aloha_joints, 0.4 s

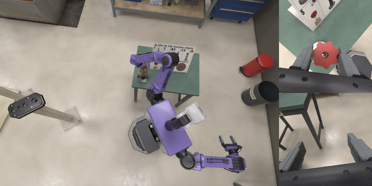R joints 106 26 -11 73 99 -85 58, 573 -316 114, 37 81 -46, 91 -42 0, 94. L joints 151 16 -94 131 93 -80 60, 162 565 274, 52 1 -85, 2 -100 0, 53. Torso joints 780. Base. Camera -191 24 1448, 16 26 -95, 91 -41 3
[2.644, 0.281, -1.642, 2.278, 1.628, -1.401, 1.045, 0.56, 1.851, 0.446, -0.191, 1.274, 1.733, -1.477, 1.006, 1.00, 0.780, 0.000, 0.000, 0.000]

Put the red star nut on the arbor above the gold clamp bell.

[2.645, 0.297, -1.657, 2.273, 1.625, -1.403, 1.034, 0.46, 1.853, 0.446, -0.192, 1.276, 1.733, -1.476, 1.005, 1.00, 0.780, 0.000, 0.000, 0.000]
